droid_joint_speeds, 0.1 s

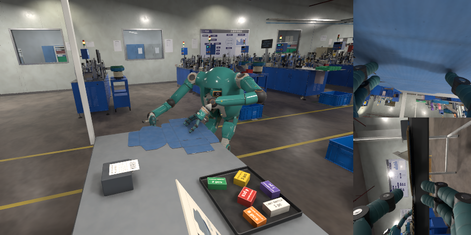R joints 51 40 -12 65 136 -43 83, 690 -205 800, 65 76 1, 1 1 -100, 26, tips 0 -22 145, 12 21 146, -12 21 146. L joints 89 60 -67 102 60 -42 -57, 626 59 821, 51 -50 -70, 65 76 -7, 100, tips 0 59 145, 12 -58 146, -12 -57 147. Torso joints 381. Base. Camera 1604 712 1304, -75 -58 -33, -60 80 -3

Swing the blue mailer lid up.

[0.63, -0.21, 0.03, -1.08, -0.01, -0.44, -0.29, 0.79, 0.000, 0.000, 0.000, 0.000, 0.000, 0.000, 0.000, 0.000, 0.000, 0.01, 0.00, 0.00, 0.02, -0.04, -0.03, 0.02, 0.23, 0.000, 0.000, 0.000, 0.000, 0.000, 0.000, 0.000, 0.000, 0.000, 0.000, 0.000, 0.000, 0.00]
